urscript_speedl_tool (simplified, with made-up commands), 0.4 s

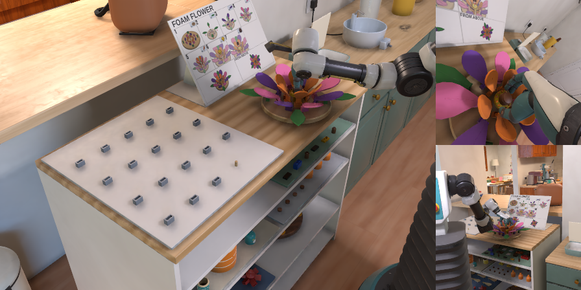R 245 699 1265, 0 100 0, 23 0 97, 42, tips 15 18 124, 24 76 125, 6 75 125, -10 41 62, -22 40 55. Base. Camera 774, -1 59 81, 100 2 0

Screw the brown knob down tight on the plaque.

speedl(in_tool([0.001, 0.002, 0.001, 0.01, -0.01, -1.56]), a=5)
rq_move(145)
set_thumb([0.000, 0.000, 0.000])
set_index([0.000, 0.000, 0.000])
set_middle([0.000, -0.002, 0.002])
set_ring([0.000, 0.000, 0.003])
set_little([0.001, -0.004, 0.008])
set_base([0.000, 0.000, 0.000])
